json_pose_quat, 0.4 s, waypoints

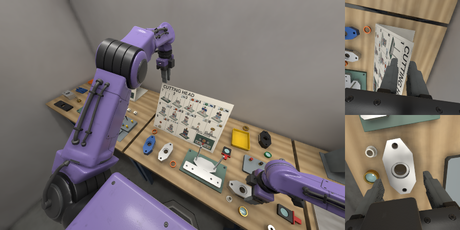R 370 -204 62, 0 0 -100, 100 4 0, 76. L 619 360 310, 0 0 -100, 100 1 0, 20. Base. Camera 119 39 651, 59 33 -73, 49 -87 0
{"right": {"position": [0.370, -0.204, 0.062], "rotation": [0.002, 0.693, 0.721, -0.001], "gripper": 0.076}, "left": {"position": [0.619, 0.360, 0.310], "rotation": [0.001, 0.705, 0.709, 0.001], "gripper": 0.020}, "base": [0.000, 0.000, 0.000]}

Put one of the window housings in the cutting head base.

{"right": {"position": [0.366, -0.196, 0.059], "rotation": [0.000, 0.693, 0.721, 0.000]}, "base": [-0.001, 0.000, -0.001]}
